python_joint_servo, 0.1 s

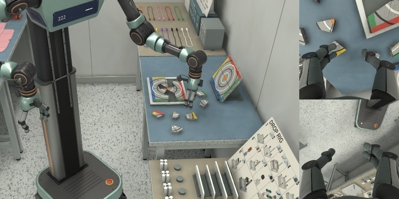R joints -39 54 137 40 -84 -65, 235 -320 164, 0 2 -100, -19 98 2, 70, tips 0 -44 146, 12 43 147, -12 43 147. L joints 16 17 73 17 -90 -73, 500 362 68, 0 -2 -100, -37 93 -2, 62, tips 0 40 145, 12 -39 146, -12 -39 146. Torso joints 929. Base. Camera 1314 -834 1111, -54 60 -59, 72 69 4
right.servo_j([-0.689, 0.935, 2.397, 0.690, -1.463, -1.127])
right.gripper.move(0.070)
right.move_thumb(0.000, -0.044, 0.146)
right.move_index(0.012, 0.043, 0.147)
right.move_middle(-0.012, 0.043, 0.147)
left.servo_j([0.281, 0.295, 1.277, 0.299, -1.566, -1.280])
left.gripper.move(0.062)
left.move_thumb(0.000, 0.040, 0.145)
left.move_index(0.012, -0.039, 0.146)
left.move_middle(-0.012, -0.039, 0.146)
torso.move(0.929)
base.move(0.000, 0.000, 0.000)

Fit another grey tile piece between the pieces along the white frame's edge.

right.servo_j([-0.688, 0.934, 2.396, 0.690, -1.465, -1.128])
right.gripper.move(0.071)
left.servo_j([0.255, 0.359, 1.267, 0.362, -1.531, -0.865])
left.move_thumb(0.000, 0.041, 0.145)
